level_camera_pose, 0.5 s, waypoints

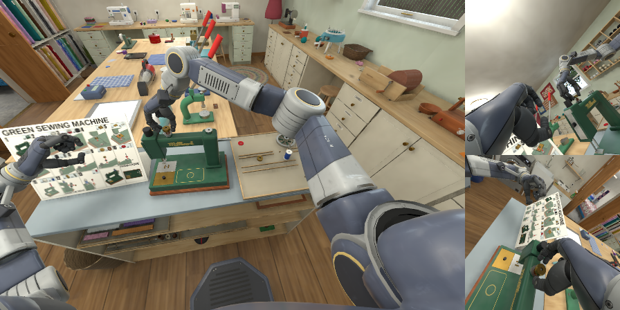R -232 352 417, 0 100 0, -100 0 10, 34, tips 15 22 124, 24 71 125, 6 72 126, -10 40 66, -22 39 60. L -450 352 322, 68 41 61, -29 91 -29, 12, tips 17 -28 106, 17 -66 108, 6 -43 74, -10 -40 66, -21 -39 59. Base. Head -11 50. Camera 623, 0 77 64, 100 0 0
R442588354500600500400500510034t500500500i500500500m500500500r500500500l500500500 L387588331568541561471591471012t500500500i500500500m500500500r500500500l500500500 B500500500 E500500

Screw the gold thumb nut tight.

R442588354500600500408500460035 Lm500499499l500500499
